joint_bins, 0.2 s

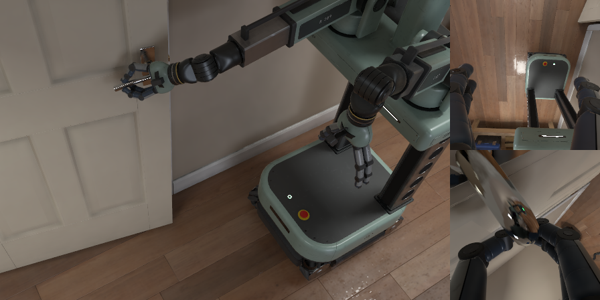R joints -4 85 138 -57 -48 -86, 769 -273 1007, 68 -58 -46, -6 58 -81, 2, tips 0 -13 144, 12 1 144, -12 11 146. L joints 14 115 50 0 -115 76, 465 274 1117, 0 0 -100, 0 -100 0, 126, tips 0 75 145, 12 -74 147, -12 -74 147. Torso joints 655. Camera 1131 699 2091, -36 -48 -80, -85 52 7

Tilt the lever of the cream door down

114 123 140 94 116 176 0 128 128 128 128 128 128 128 128 128 128 128 128 128 128 128 255 128 128 128 128 128 128 128 128 128 128
